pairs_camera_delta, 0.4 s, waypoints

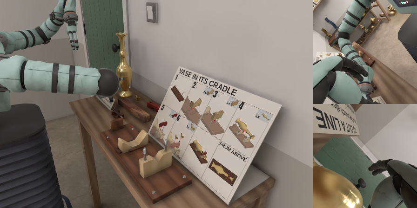R -218 -145 1195, 59 -36 73, -81 -25 53, 81, tips 13 -21 97, 18 100 97, 3 101 99. L -386 -271 1069, 0 90 44, -44 -39 81, 55, tips 13 -5 105, 18 -72 105, 3 -73 105. Base. Camera 522, 0 -90 -44

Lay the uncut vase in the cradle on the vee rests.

R: position x=+40 y=-22 z=+51 thumb thumb_x=+0 thumb_y=+0 thumb_z=+0 index index_x=+0 index_y=+0 index_z=+0 middle middle_x=+0 middle_y=+0 middle_z=+0 | L: position x=+0 y=+0 z=+0 thumb thumb_x=+0 thumb_y=+0 thumb_z=+0 index index_x=+0 index_y=+0 index_z=+0 middle middle_x=+0 middle_y=+0 middle_z=+0 | base forward=+0 left=+0 turn_left=+0.0
